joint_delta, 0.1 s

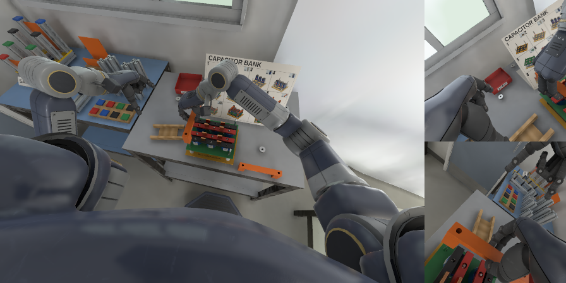R joints -3 62 -62 79 68 -74 -20, 415 168 188, -1 0 -100, 1 100 0, 19, tips 15 29 124, 23 63 125, 6 63 125, -10 43 56, -22 41 51. L joints 89 52 -55 123 70 -89 10, 402 321 281, 13 -16 -98, -98 10 -15, 69, tips 15 11 123, 15 -104 124, 6 -44 74, -10 -40 66, -21 -39 59. Torso joints 670. Base. Head 12 63. Camera 95 15 660, 44 9 -89, 21 -98 0

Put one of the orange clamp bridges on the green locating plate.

R505490501498503511483485t502519494i499490497m500490496r500499500l500500500 Lt500500500i500500500m500501499r500500499l500500500 B500500500 E499500
